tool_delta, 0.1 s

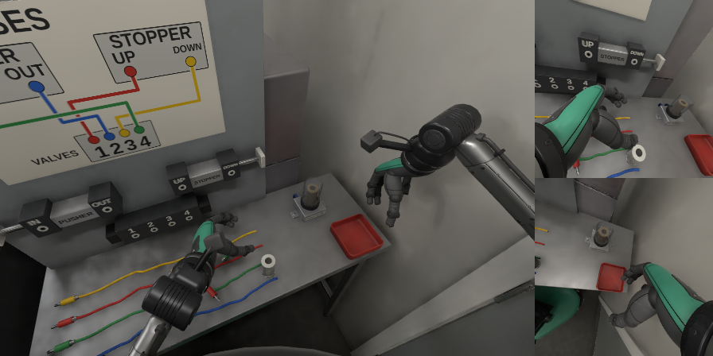R 244 430 310, -2 91 -40, 2 40 91, 72, tips 15 4 124, 24 90 125, 6 91 125, -10 40 66, -21 39 60. L -65 490 283, 63 65 43, 56 1 -83, 66, tips 15 -6 124, 24 -88 126, 6 -87 125, -10 -40 66, -22 -39 59. Base. Head -2 47. Camera 640, 0 73 68, 100 1 0

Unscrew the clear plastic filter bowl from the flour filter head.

R505500499500499500500t500500500i500500500m500501500l500499500 L497497497500501500499t500501500i500500500m500500500r500500500l500500500 B500499498 E500500
